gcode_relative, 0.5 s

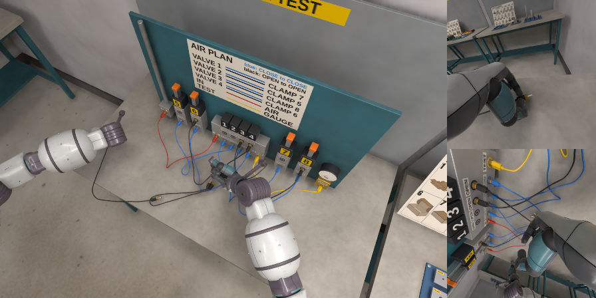R 830 3 978, 21 98 -4, 0 -4 -100, 8, tips 24 38 133, 26 78 135, 9 54 93. L 780 521 822, 28 13 -95, 36 -93 -2, 0, tips 24 -43 133, 27 -70 136, 9 -55 83. Base. Camera 467 -288 1949, 40 25 -88, 48 -87 -3

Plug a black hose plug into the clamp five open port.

T1 G91 G1 X0.0 Y0.0 Z0.0 A0.0 B0.0 C0.0 S7.8
T2 G91 G1 X0.2 Y-0.5 Z9.4 A0.0 B0.0 C0.0 S0.4
T2 M100 (middle) 0.0 0.3 1.3
